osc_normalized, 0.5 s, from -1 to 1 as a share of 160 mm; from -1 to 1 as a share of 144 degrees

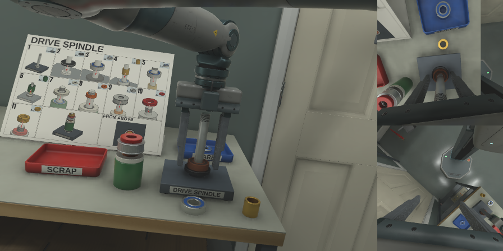R 372 -239 1244, 0 0 -100, 0 100 0, 128. L 529 166 937, 0 0 -100, -55 -84 0, 66. Base. Camera 79 562 1173, 76 -60 -26, -59 -80 13

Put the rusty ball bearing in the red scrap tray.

[0.000, 0.000, 0.000, 0.000, 0.000, 0.000, -1.00, 0.000, -0.004, -0.002, 0.001, 0.002, 0.000, 0.43, 0.000, 0.000, 0.000]
